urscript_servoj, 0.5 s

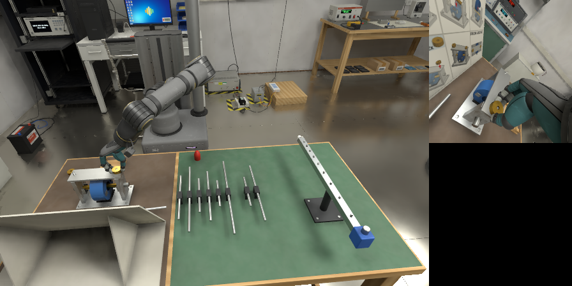R joints 119 -56 89 103 21 67 70, 445 -109 131, 0 0 -100, -18 -98 0, 20, tips 8 24 104, 18 56 105, 4 57 105. Torso joints 487. Base. Camera 1022 160 637, -80 5 -60, 9 100 -2
servoj([2.0714, -0.9697, 1.5619, 1.7894, 0.3714, 1.1759, 1.2244])
rq_move(192)
set_thumb([0.008, 0.024, 0.104])
set_index([0.018, 0.056, 0.105])
set_middle([0.004, 0.057, 0.105])
set_torso([0.487])
set_base([0.000, 0.000, 0.0000])

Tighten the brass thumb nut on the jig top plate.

servoj([2.1455, -1.0154, 1.5778, 1.7021, 0.3912, 1.3094, 1.3429])
rq_move(240)
set_thumb([0.021, 0.047, 0.095])
set_index([0.017, 0.040, 0.100])
set_middle([0.004, 0.048, 0.102])
set_base([0.000, 0.000, 0.0001])
